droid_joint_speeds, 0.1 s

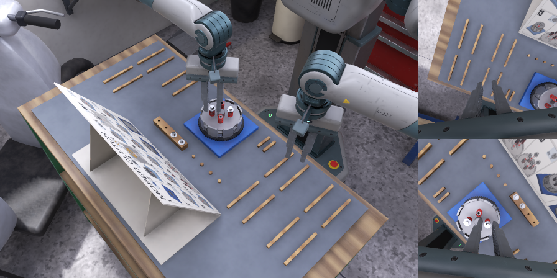R joints 88 17 -93 110 -94 88 -129, 505 8 107, 0 0 -100, 68 -74 0, 24. L joints 82 57 -76 126 90 -98 98, 488 288 160, 0 0 -100, 50 -87 0, 24. Torso joints 738. Camera 976 531 909, -39 -45 -81, -75 66 -1

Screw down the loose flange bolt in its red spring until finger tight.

[0.01, 0.00, -0.03, 0.00, 0.00, -0.03, -0.90, 0.81, 0.00, 0.00, 0.00, 0.00, 0.00, 0.00, 0.00, 0.82, 0.000]
